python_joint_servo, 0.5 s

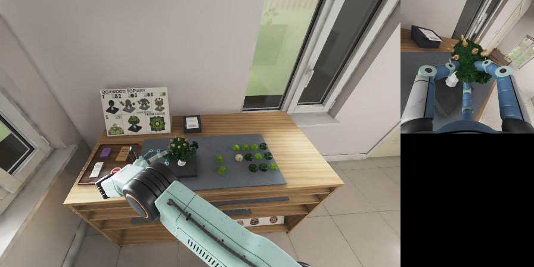R joints -37 69 59 99 -103 46, 573 165 947, 37 -93 -3, -93 -37 0, 32, tips 0 -24 146, 20 11 146, -22 13 145. Torso joints 269. Base. Head -20 42. Camera 52 181 1526, 70 -25 -67, -34 -94 0
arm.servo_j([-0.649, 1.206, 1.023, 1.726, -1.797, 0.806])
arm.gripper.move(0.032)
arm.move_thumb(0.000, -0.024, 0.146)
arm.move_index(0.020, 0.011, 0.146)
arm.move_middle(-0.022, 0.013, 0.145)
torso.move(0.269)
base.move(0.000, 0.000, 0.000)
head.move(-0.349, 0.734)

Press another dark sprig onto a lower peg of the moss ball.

arm.servo_j([-0.641, 1.202, 1.032, 1.722, -1.791, 0.810])
arm.gripper.move(0.017)
arm.move_thumb(0.000, -0.006, 0.137)
arm.move_index(-0.002, -0.002, 0.133)
arm.move_middle(0.001, 0.000, 0.133)
head.move(-0.346, 0.735)
